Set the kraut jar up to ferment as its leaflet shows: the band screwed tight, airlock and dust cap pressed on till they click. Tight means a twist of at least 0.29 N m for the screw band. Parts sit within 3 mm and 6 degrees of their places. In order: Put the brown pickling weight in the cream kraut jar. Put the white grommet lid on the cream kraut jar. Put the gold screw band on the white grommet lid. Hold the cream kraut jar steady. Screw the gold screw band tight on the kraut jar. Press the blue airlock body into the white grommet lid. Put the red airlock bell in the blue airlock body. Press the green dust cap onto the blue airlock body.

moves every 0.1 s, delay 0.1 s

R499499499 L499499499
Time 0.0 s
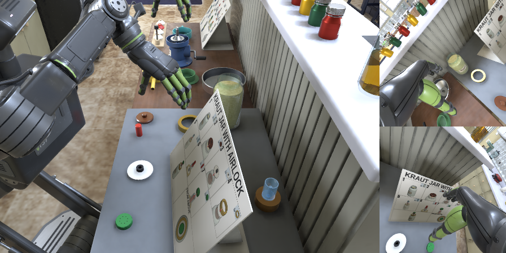C540 R488599400500600500595500469096t515488623i521606624m504606625r487607622l472604602e436570338 L486586501500600500405500531096t515512623i521394624m504394625r487393622l472396602e415586539

R499497499 L499497499
R500493499e500494501 L500493499e501495500
R500487499e501487501 L500486499e501488501
R499481499e501480501 L500480499e500482501
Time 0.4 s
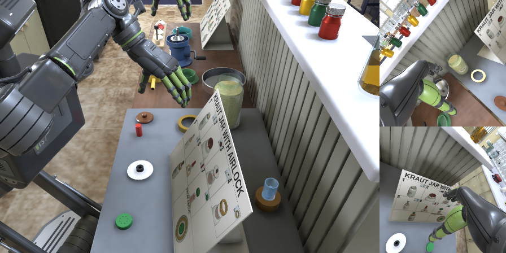C540 R488597401500600500595500469096t515488623i521606624m504606625r487607622l472604602e436569339 L486585501500600500405500531096t515512623i521394624m504394625r487393622l472396602e415585539

R499477499e500478501 L499476498e500478500
R500472498e499476503 L499472498e500474498
R499473499e499477503 L499474499e500476499
R499477499e500479502 L499477499e500480500
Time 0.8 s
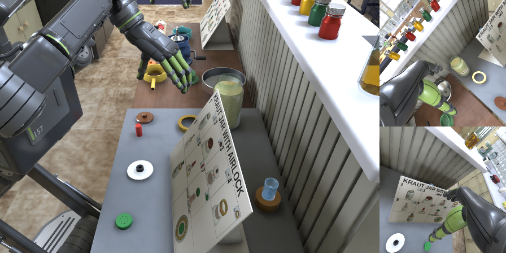C540 R488586400500600500595500469096t515488623i521606624m504606625r487607622l472604602e436560339 L487574501500600500405500531096t515512623i521394624m504394625r487393622l472396602e415575539

R499479500e501480502 L499478499e501481500
R499481499e501480501 L500480499e501482501
R499480499e501479501 L500480499e500481501
R499477499e500478501 L499477499e500479500
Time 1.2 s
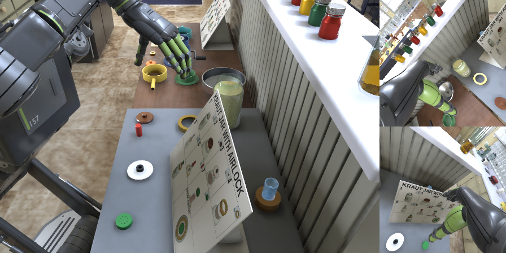C540 R488578400499600500595500469096t515488623i521606624m504606625r487607622l472604602e436551339 L487565501500600500405500531096t515512623i521394624m504394625r487393622l472396602e415566539

R499477499e500478502 L498476499e500479500
R499478499e500479501 L499477499e501480500
R499480499e501480501 L499479499e501482501
R499479499e501480501 L499479499e500481501
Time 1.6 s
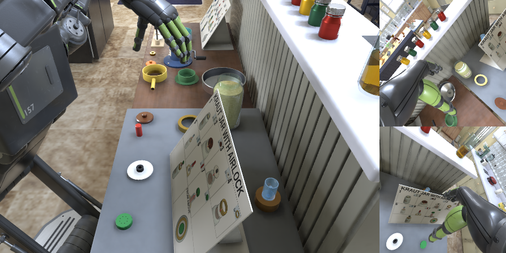C540 R488568400500600500595500469096t515488623i521606624m504606625r487607622l472604602e436542339 L487556501500600500405500531096t515512623i521394624m504394625r487393622l472396602e414557538

R499479499e501479501 L499479499e500480501
R499479499e501479501 L499479499e500481501
R498482499e501480500 L498481499e501484502
R498487499e501484500 L498487499e501489503
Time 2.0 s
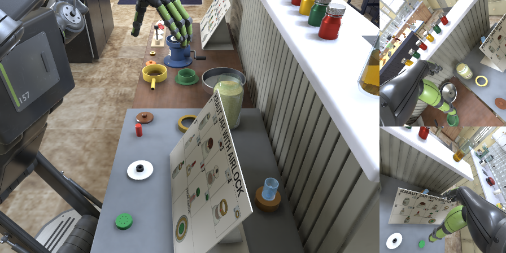C540 R488560400500600500595501469096t515488623i521606624m504606625r487607622l472604602e436533339 L487547501500600500405500531096t515512623i521394624m504394625r487393622l472396602e414548539

L498493499
hold
hold
R498497499
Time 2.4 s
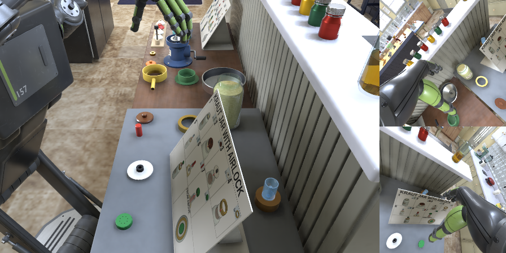C540 R489558400499600500595501469096t515488623i521606624m504606625r487607622l472604602e436529338 L487545501500600500405500531096t515512623i521394624m504394625r487393622l472396602e415545539

hold
hold
hold
L499499499i501500500r500516501l500505502
Li502500500m501500500r500543492l502529507
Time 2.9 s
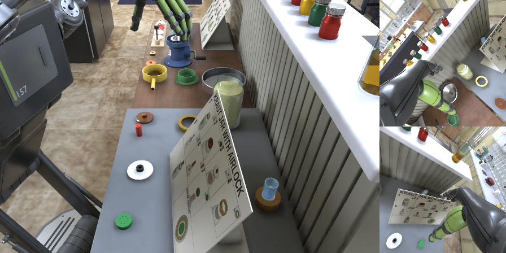C540 R488558400499600500595501469096t515488623i521606624m504606625r487607622l472604602e436529338 L487545501500600500405500531096t515512623i521394624m504394625r487394622l472396602e415545539

Li502500500m502500500r502561465l506557491
Lr503546448l507557463
Ll504530455
Lr501503482l500506469
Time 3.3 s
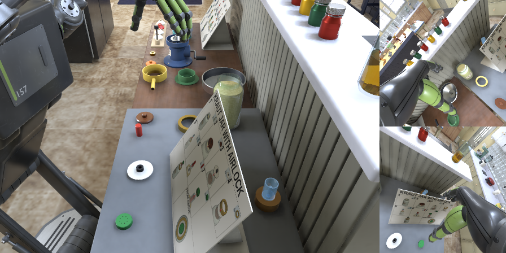C540 R488558400499600500595501469096t515488623i521606624m504606625r487607622l472604602e436529338 L487545501500600500405500531096t515512623i523394624m506394625r490460578l479461581e415545539

Ll500500491
Lt500498501i500502501m500502500r500499496l501500496
L498508499500503500500t500495501i500504501
L497520498500506500500t500498501m500502500
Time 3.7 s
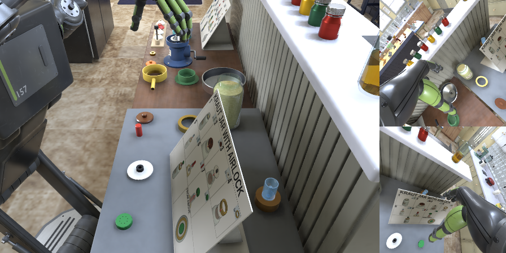C540 R488558400499600500595501469096t515488623i521606624m504606625r487607622l472604602e436529338 L487546501500600500405500531096t515511623i523395625m506395625r490460567l479462561e415545539

L497531497500509500500t500498500m500503500e509537511
L497538496501511500500e496530509
L496543495501513500500t500496501i500502500m500501500e480519506
L495546495500514500500t500491502i500505501m500503501r500500498l500499498
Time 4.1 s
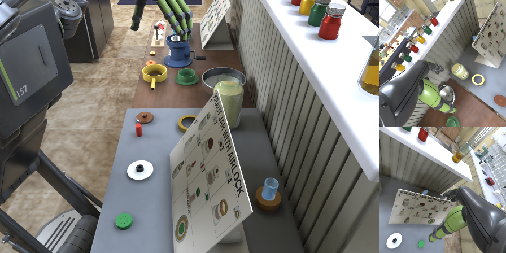C540 R489558401499600500595501469096t515488623i521606624m504606625r487607622l472604602e436529338 L486560500500600500410500544094t515508624i523399625m506398625r490460566l479461560e416557543

L493548494500514500500t500497501i500501500m500501500r500500499l500500499
L492548493500514500500t500491501i500503501m500505500r500500499l500500499
L492549493500514500500t500499499i501503500r500500501l500500501
L490548492500514500500m500505500
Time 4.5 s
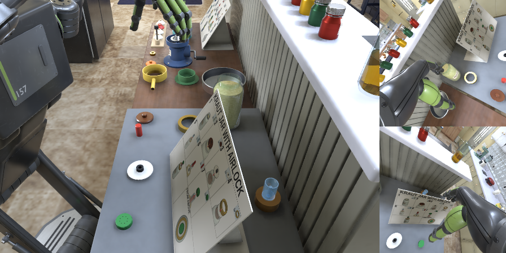C540 R488558400500600500595500469096t515488623i521606624m504606625r487607622l472604602e436529338 L484582498500600500422500562082t515499626i523403626m506402625r490460565l479461559e406562544

L489548491500514500500t500500499m500505500
L489547490500514500500i500502500
L489547490500514500500t500497500i500503500m501504500
L489547490500514500500
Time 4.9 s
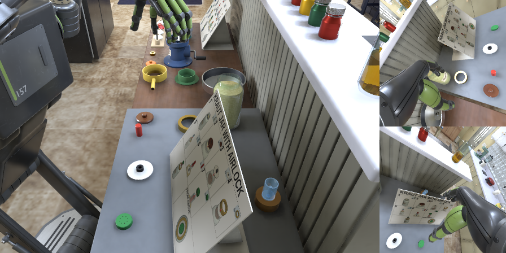C540 R488558400499600500595501469096t515488623i521606624m504606625r487607622l472604602e436529338 L480603494500600500437500577077t515499625i524406626m506407625r490460566l479461560e399565544

L488547490500514500500t500496500i500502500m500504500
L488546489500513499500i500502500
L485545488500512499500t500496500i500502500m500505500
L479543486500511500500t500497500i500502500
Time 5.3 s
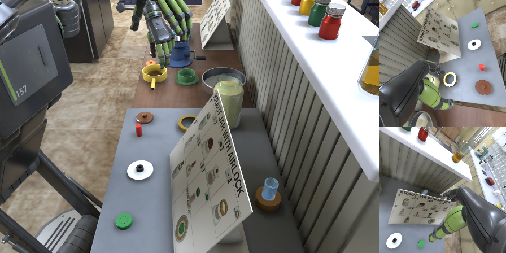C540 R488558400499600500595501469096t515488623i521606624m504606625r487607622l472604602e436529338 L475624490500600500453500588069t515495625i524409626m506411625r490460566l479461560e399566544

L475541484500510500500t500496500i500502500m500505500
L474541484500511500500t500496500i500502500m500503500
L475542485500511500500t500496500i500509500m500504500
L479543488500510500500i500499500m500502500e516507502
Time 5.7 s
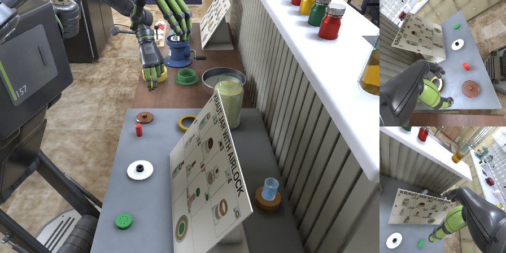C540 R488558400500600500595500469096t515488623i521606624m504606625r487607622l472604602e436529338 L465642484500600500468500595061t515490625i524412626m506417625r490460566l479461560e401566544

L483541491500509500500t500487499i499503500m500507499r500500498l500500498
L489537495500506499500t500497500i500502499m500503500r499500500l501500500
L494530498t500497500i500509499m500504500
L496522499t500498500i500499500m500502500r500500501l500500501
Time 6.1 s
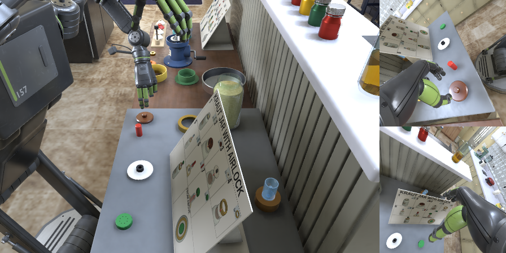C540 R488558400499600500595501469096t515488623i521606624m504606625r487607622l472604602e436529339 L459658481500600500479500598048t516482624i523416626m506422625r490460565l479461559e409569545

L498512499t500487498i500502500m500507499r500499498l500500498
Lt500498500i500502500m500502500r501500500l500501500
Lt500493499i500509499m500504499r500500499l500500499
Lt500507501i500504500m500497501r500500501l500500501
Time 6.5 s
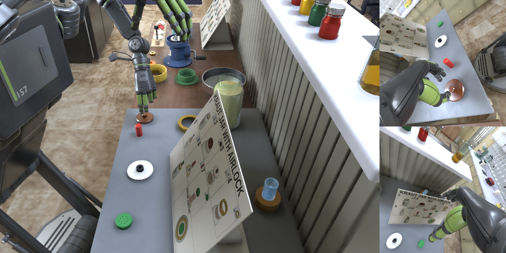C540 R488558400500600500595501469096t515488623i521606624m504606625r487607622l472604602e436529338 L459665481500600500479500598038t515477624i524421625m506427625r490460565l479461559e414570545

hold
hold
Lm500499500
L499498499
hold
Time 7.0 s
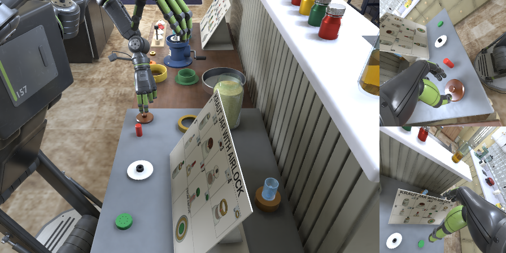C540 R488558400500600500595501469096t515488623i521606624m504606625r487607622l472604602e436529338 L459665481501600500479500598043t515482624i524424625m506424626r490460566l478461559e414570545

hold
hold
L499501499t500499500i500501500
L499504499m500501500
L499509500t500494499i500502500m500503499r500500499l501500499
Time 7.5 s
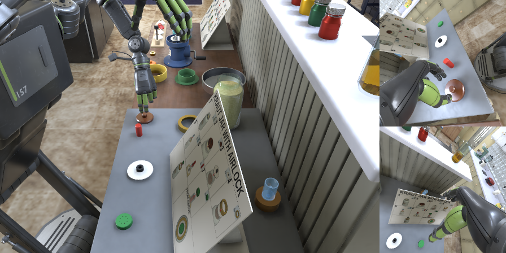C540 R488558400500600500595500469096t515488623i521606624m504606625r487607622l472604602e436529338 L459665481501600500479500598043t515482624i524424625m506424626r490460566l478461559e414570545

L499512500t500499500i500501500m500501500r500500501l501500500
L500512500500500501500t500495500i500502500m500502500r500500499
L500512500t500501500i500501500m500500501r500500501l500500501
L499511499t500496499i500503499m500503499r500500499l500500499
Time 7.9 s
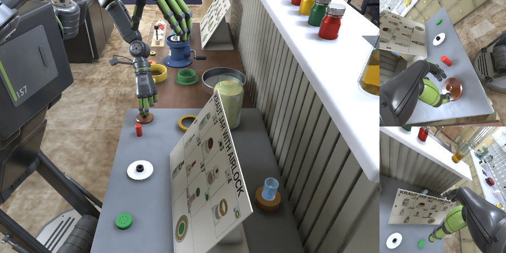C540 R488558400500600500595500469096t515488623i521606624m504606625r487607622l472604602e436529338 L459670481500600500479500598038t515479624i524426625m506426625r490460566l479461559e418572545

L499509499t499500500i500501500m500501500r500500501l500500501
L499506499t500501500m500501500
L499503499l500500501
L499501499
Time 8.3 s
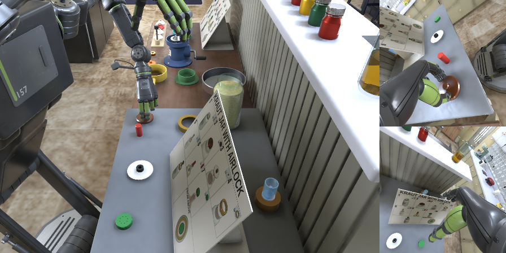C540 R488558400499600500595501469096t515488623i521606624m504606625r487607622l472604602e436529338 L459674481500600500479500598035t515478624i524427625m506427625r490460566l479461560e421573544

hold
hold
Lt500496500i500505500m500505500
hold
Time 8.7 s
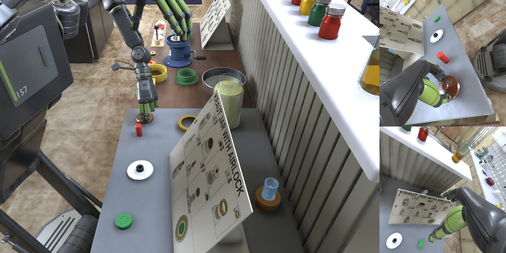C540 R488558400500600500595500469096t515488623i521606624m504606625r487607622l472604602e436529338 L459675481500600500479500598036t515479624i524428625m506428625r490460567l479461560e422573544

Li500505500m500505500
Lt500497500i500505500m500505500
Lt500497500i500505500m500505500
Li500505500m500505500
